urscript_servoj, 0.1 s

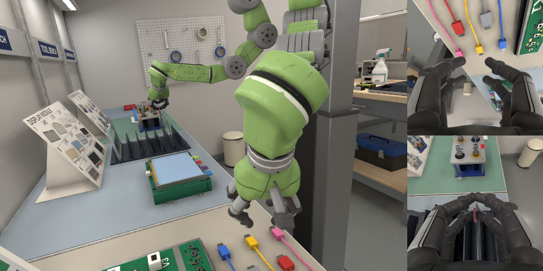R joints 2 -24 62 62 96 109 -47, 476 -398 175, 9 -75 -65, -99 -10 -2, 0, tips 18 -4 145, 18 5 146, -18 6 145, -18 -6 146. L joints 53 -1 57 34 128 153 -126, 340 459 99, -9 -44 -90, 98 -21 0, 31, tips 18 23 146, 18 -23 146, -18 -23 146, -18 22 146. Torso joints 847. Base. Camera 494 805 371, -18 -94 -30, -97 22 -10
servoj([0.0345, -0.4168, 1.0822, 1.0836, 1.6829, 1.9100, -0.8172]) # right
rq_move(255) # right
set_thumb([0.018, -0.004, 0.145]) # right
set_index([0.018, 0.005, 0.146]) # right
set_middle([-0.018, 0.006, 0.145]) # right
set_ring([-0.018, -0.006, 0.146]) # right
servoj([0.9234, -0.0124, 1.0032, 0.5986, 2.2327, 2.6684, -2.2070]) # left
rq_move(193) # left
set_thumb([0.018, 0.023, 0.146]) # left
set_index([0.018, -0.023, 0.146]) # left
set_middle([-0.018, -0.023, 0.146]) # left
set_ring([-0.018, 0.022, 0.146]) # left
set_torso([0.847])
set_base([0.000, 0.000, 0.0000])

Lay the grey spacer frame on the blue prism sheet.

servoj([-0.0106, -0.4904, 1.1616, 1.1313, 1.6207, 2.0094, -0.8791]) # right
set_thumb([0.018, 0.023, 0.126]) # right
set_index([0.018, -0.035, 0.113]) # right
set_middle([-0.018, -0.033, 0.114]) # right
set_ring([-0.018, 0.036, 0.113]) # right
set_base([0.000, 0.000, 0.0003])
